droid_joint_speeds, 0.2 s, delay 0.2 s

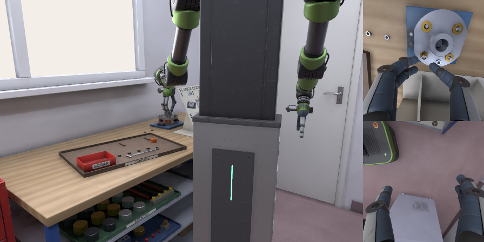R joints 0 39 37 0 -116 0, 600 -220 45, 0 0 -100, 100 0 0, 126, tips 0 -75 146, 12 74 147, -12 74 147. L joints 36 31 63 33 -71 122, 609 537 115, 0 0 -100, 96 -30 0, 22, tips 0 20 146, 12 -19 147, -12 -18 147. Torso joints 816. Base. Camera -929 -129 436, 91 35 -23, 35 -94 -1

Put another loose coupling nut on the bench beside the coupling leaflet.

[0.00, 0.00, 0.00, 0.00, 0.00, 0.00, 0.00, 0.000, 0.000, 0.000, 0.000, 0.000, 0.000, 0.000, 0.000, 0.000, -0.01, -0.01, -0.10, -0.03, 0.18, 0.07, 0.83, 0.000, 0.000, 0.000, 0.000, 0.000, 0.000, 0.000, 0.000, 0.000, 0.000, 0.000, 0.000, 0.00]
